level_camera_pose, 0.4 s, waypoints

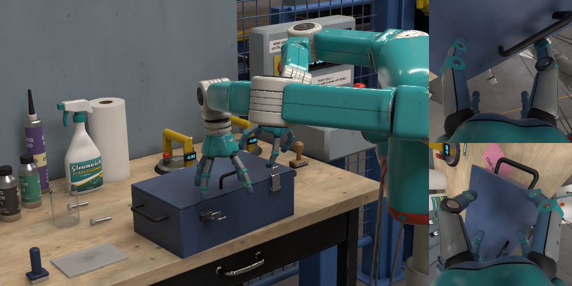R 105 567 1707, -31 86 41, 18 47 -86, 99, tips 0 -56 123, 56 0 123, 0 56 123, -56 0 123. L 0 599 1534, 5 100 -6, 59 2 81, 126, tips 0 73 123, 73 0 123, 0 -73 123, -73 0 123. Camera 1650, -1 31 95, 100 3 0
R526642677469586541518547414099t500500500i500500500m500500500r500500500 L500650633505600494559502581126t500500500i500500500m500500500r500500500

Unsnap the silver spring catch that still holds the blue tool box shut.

R530644672468586541521548415099 L500650634505600495559501581126
